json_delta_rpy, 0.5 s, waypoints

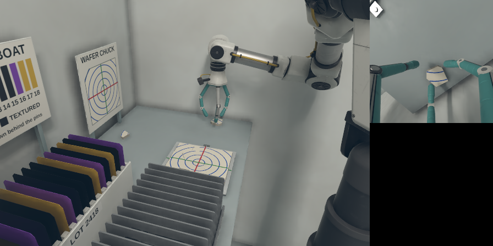R 101 -636 847, -1 0 -100, -19 -98 0, 59, tips 0 -36 199, 31 18 199, -31 18 200. Base. Camera 458 304 1337, -21 -86 -47, -97 23 1

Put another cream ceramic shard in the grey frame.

{"arm": {"position": {"x": -21.0, "y": -22.3, "z": -11.5}, "rotation": {"roll": -0.1, "pitch": -0.3, "yaw": -24.0}, "thumb": {"thumb_x": 0.0, "thumb_y": -0.2, "thumb_z": 0.0}, "index": {"index_x": 0.7, "index_y": 0.0, "index_z": 0.0}, "middle": {"middle_x": -0.6, "middle_y": 0.0, "middle_z": 0.0}}, "base": {"forward": 0.3, "left": -0.4, "turn_left": 0.0}}
